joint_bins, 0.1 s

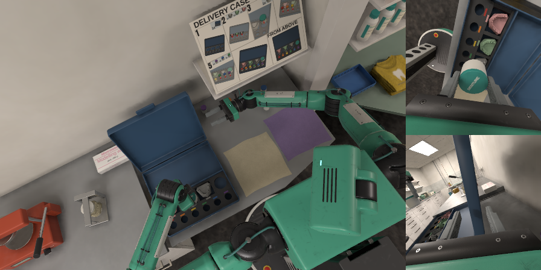R joints 57 18 -79 71 -17 38 -93, 629 139 146, 0 100 0, 97 0 -24, 52. L joints 85 97 -84 142 96 -84 -36, 327 376 234, 2 -13 -99, 99 16 0, 55. Torso joints 734. Base. Camera 56 272 1365, 39 -5 -92, -43 -89 -14

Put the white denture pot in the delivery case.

128 128 128 128 128 128 128 121 122 118 124 128 119 134 133 115 128 128 128 128
